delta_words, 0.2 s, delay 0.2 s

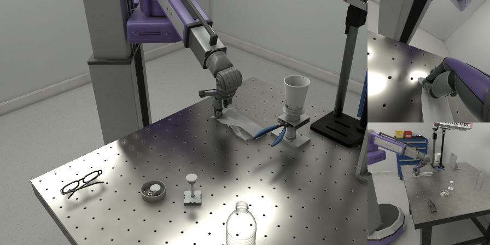R 84 790 1244, 0 100 0, -10 0 99, 0, tips 16 45 121, 24 49 119, 6 51 121, -8 29 70, -16 30 60. Camera 805, -3 55 84, 100 5 0

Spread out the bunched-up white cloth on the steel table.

R left 9 up 29 near 6 tipnear 3 cw 10t508540469i493480489m498479487r500499495l500501498
